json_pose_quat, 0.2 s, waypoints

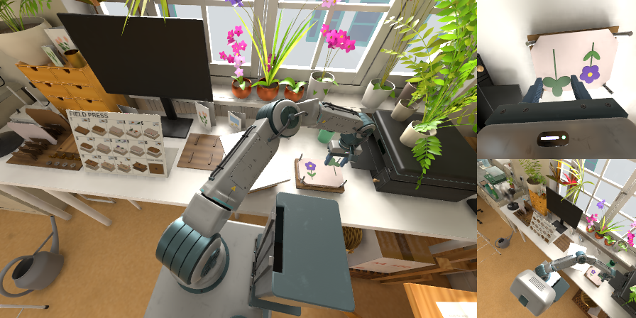R -402 -476 106, 0 0 -100, 100 4 0, 57. Base. Head -80 53. Camera -64 76 775, 10 -60 -80, -99 -17 0
{"arm": {"position": [-0.402, -0.476, 0.106], "rotation": [0.001, -0.691, -0.723, 0.001], "gripper": 0.057}, "base": [0.000, 0.000, 0.000], "head": [-1.400, 0.919]}

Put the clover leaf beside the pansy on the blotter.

{"arm": {"position": [-0.402, -0.476, 0.090], "gripper": 0.051}}
